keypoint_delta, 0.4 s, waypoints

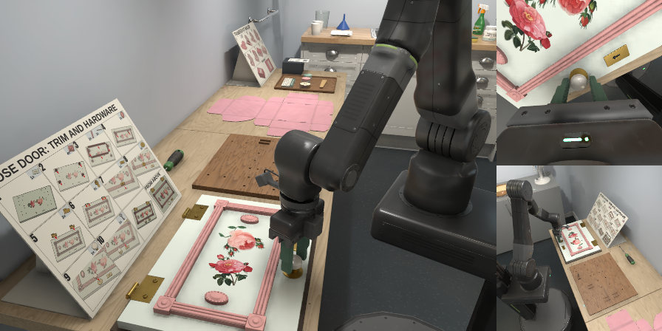R 90 507 582, 0 100 1, 65 0 76, 39. Base. Camera 545, 0 46 89, 100 0 0

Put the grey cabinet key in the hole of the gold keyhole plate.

R499481501499501501502501499 B500500500
